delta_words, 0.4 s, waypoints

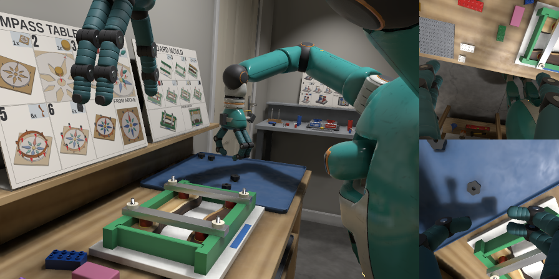R 74 240 972, 1 100 0, 63 -1 -78, 43, tips 0 -31 129, 12 30 131, -12 30 131. L -93 19 393, 0 100 0, 20 0 98, 126, tips 0 75 145, 12 -74 147, -12 -74 147. Base. Camera 1218, 1 19 98, 100 -5 0

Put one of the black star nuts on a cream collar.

R left 3 down 48 away 35 ccw 13t500500500i500500500m500500500 L right 0 B500500500
